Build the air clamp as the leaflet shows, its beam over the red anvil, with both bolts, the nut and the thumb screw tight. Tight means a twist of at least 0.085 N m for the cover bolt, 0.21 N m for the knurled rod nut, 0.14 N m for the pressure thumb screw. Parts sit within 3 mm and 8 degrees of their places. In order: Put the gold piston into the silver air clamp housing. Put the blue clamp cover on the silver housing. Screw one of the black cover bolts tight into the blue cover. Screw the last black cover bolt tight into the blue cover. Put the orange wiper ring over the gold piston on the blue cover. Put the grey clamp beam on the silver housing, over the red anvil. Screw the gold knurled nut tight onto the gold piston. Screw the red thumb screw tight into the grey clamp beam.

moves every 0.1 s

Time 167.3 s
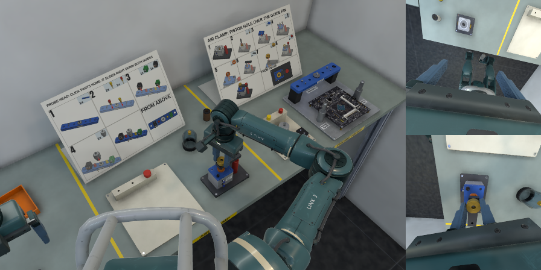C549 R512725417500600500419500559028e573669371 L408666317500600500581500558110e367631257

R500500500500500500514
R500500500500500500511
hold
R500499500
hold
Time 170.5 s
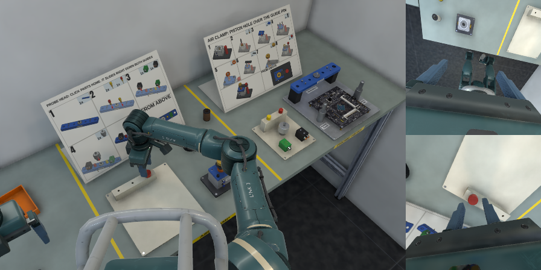C549 R452736417500600500487500401039e520675385 L408666317500600500581500558110e368631257

R499516500
R500513500
R501509501
hold
R500501500
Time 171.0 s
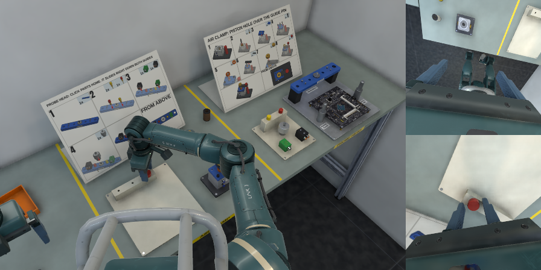C549 R452742417500600500487500401039e520678385 L408666317500600500581500558110e368631257

hold
hold
R500500500500500500461
hold
hold
hold
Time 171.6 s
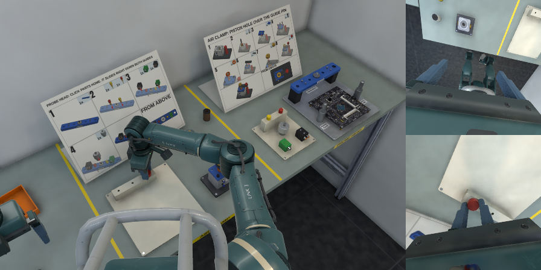C549 R452742417500600500487500401024e520678385 L408666317500600500581500558110e368631257

hold
hold
hold
R500496500
R500491500
R500484500
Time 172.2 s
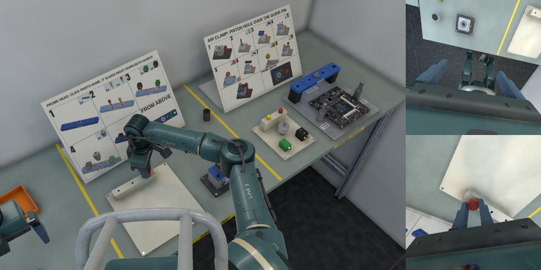C549 R452739417500600500487500401024e520677385 L408666317500600500581500558110e368631257

R500480500
R500481500
R500487500
R500493500
hold
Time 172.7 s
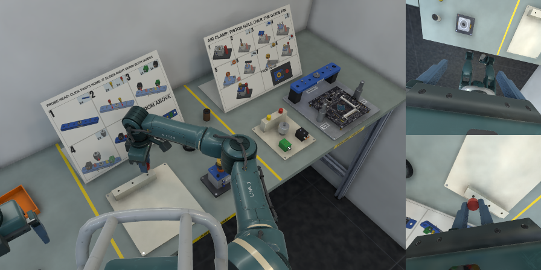C549 R452732417500600500487500401024e520674385 L408666317500600500581500558110e368631257

hold
hold
R502492500500493500500
R506483500500485500500e507490501
R516474502500476500500e517486501
R529470504500467500500e527486502
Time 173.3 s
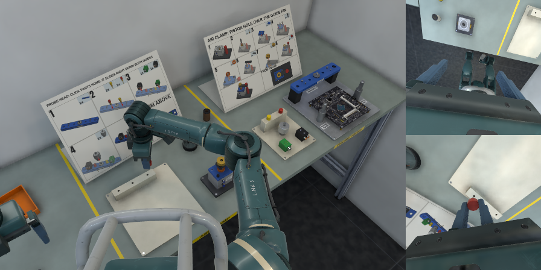C549 R455725417500600500509500400024e524670386 L408666317500600500581500558110e368631257

R539473505500462500500e536487499
R545479505500461500500
R547485505499461500500
R549488506499460500500
R550491507500460500500
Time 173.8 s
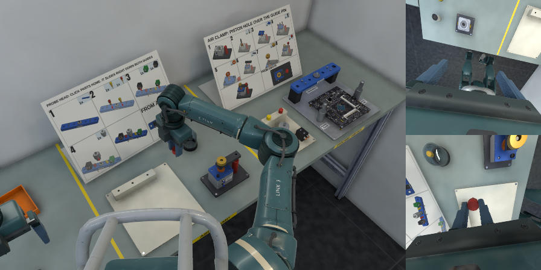C549 R479715420499600500573500432024e545666384 L408666317500600500581500558110e368631257

R551493506500460499500
R550496506500460499500
R550498507500460500500
R550500506500460500500
R549502506500461500500
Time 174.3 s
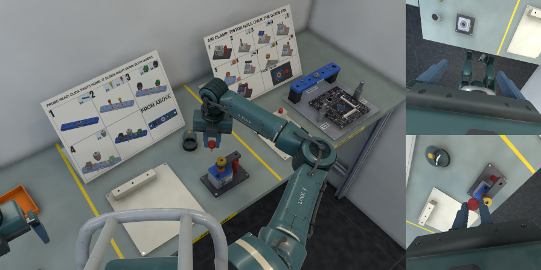C549 R507712424499600500600501501024e565667376 L408666317500600500581500558110e368631257

R544505505500465500500
R536507504500470499500
R524508503501479499500
R513508502500487500500
R505505501500493500500
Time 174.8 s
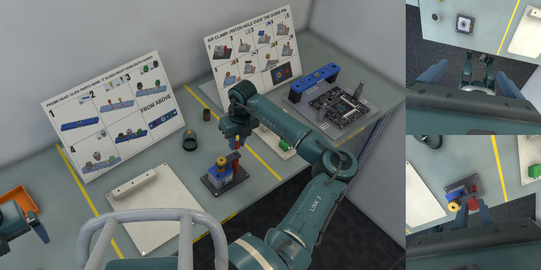C549 R524716426500600500588500548024e574668370 L408666317500600500581500558110e368631257

hold
hold
R500504499
R500509498
R500510499
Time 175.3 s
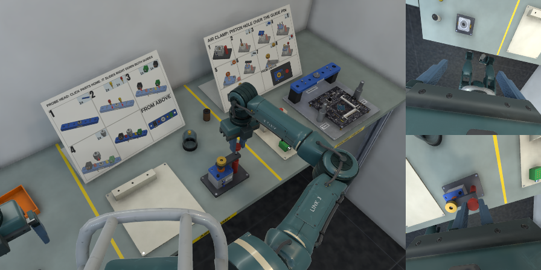C549 R524718425500600500587500549024e575668370 L408666317500600500581500558110e368631257

R499509500
R500506500
hold
hold
hold
R500504500
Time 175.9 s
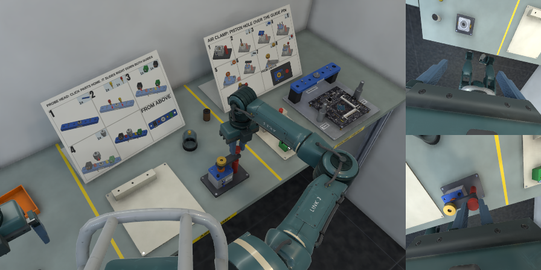C549 R524721425500600500587500549024e575669370 L408666317500600500581500558110e368631257

R500508500
R500510500
R500508500
R500504500
hold
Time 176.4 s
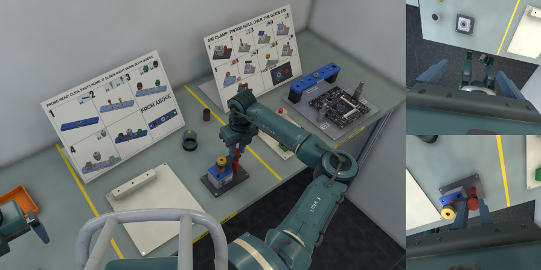C549 R524724425500600500587500549024e575670369 L408666317500600500581500558110e368631257

hold
R499502500500523500500
R500502500500547500500e501498500
R500502500500556500500
R500502500500556500500
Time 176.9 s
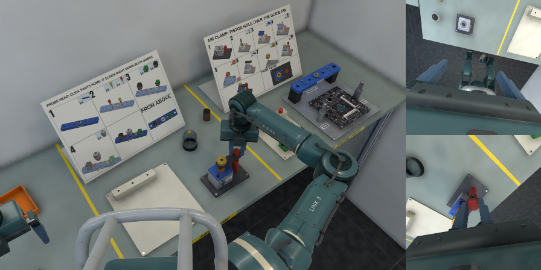C549 R524725425500600500599500486024e575669369 L408666317500600500581500558110e368631257

R500502500500556500500
R500502500500556500500
R500502500500557500500
R500502500500557499500
R500502500500556499500e500498501
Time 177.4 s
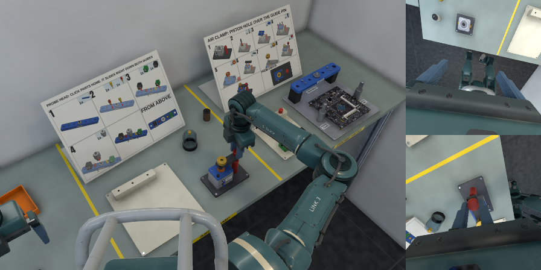C549 R524725425500600500536500407024e575670370 L408666317500600500581500558110e368631257

R500502500500556500500 Le500503501
R500502500500556500500e502499500
R500502500500557500500
R500502500500557500500
R500502500500556500500
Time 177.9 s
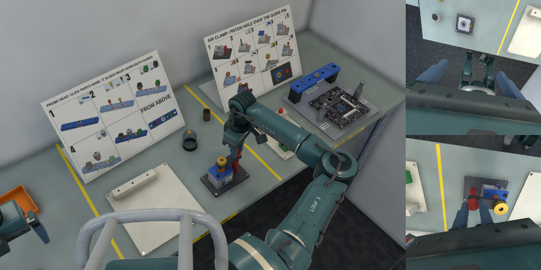C549 R524725425500600500436500423024e575669370 L408666317500600500581500558110e368632258

R499502500500556500500
R499502500500556500500
R499503500500556500500
R499503500500556500500e500498501
R499503499500556500500
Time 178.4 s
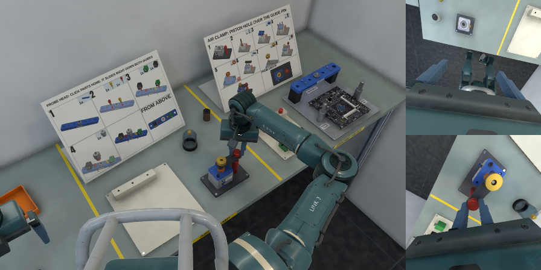C549 R524725426500600500402500517024e575669370 L408666317500600500581500558110e368631258

R499503499500556500500
R499503500499557500500
R499503500499557500500
R499503500500556500500
R499503499500556500500
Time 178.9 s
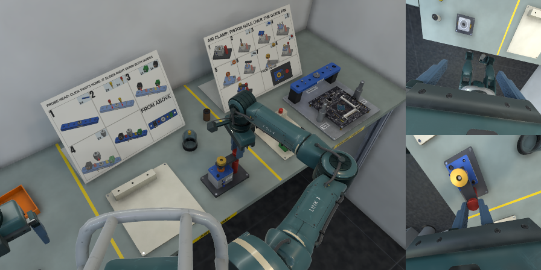C549 R525725426500600500467500594024e575670370 L408666317500600500581500558110e367631258

R499503499500556501500
R499503500500552500500e501498500
R499503500500533500500
hold
R499503500500502500500
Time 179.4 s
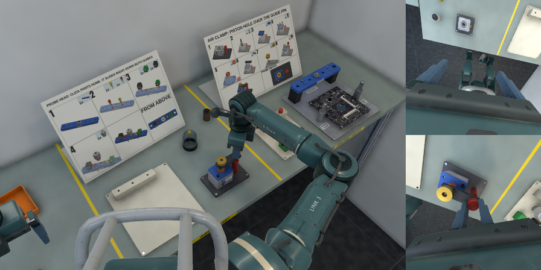C549 R525725425500600500527500596024e575669369 L408666317500600500581500558110e367631258

hold
R499503500500500500515
R499503500500500500511
hold
hold
R500499500500496500500
